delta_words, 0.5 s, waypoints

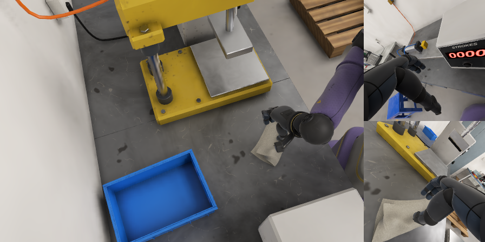R 185 801 370, -1 100 0, -34 -1 94, 44, tips 17 11 105, 26 70 106, 7 70 106. L 460 642 51, 3 100 7, 48 -8 88, 83, tips 17 11 104, 26 -92 107, 7 -92 107. Camera 868, -10 89 45, 99 11 0

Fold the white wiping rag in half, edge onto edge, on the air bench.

R left 29 down 6 near 36 cw 20 close 1t500500500i500500500m500500500 L right 0 tipaway 0
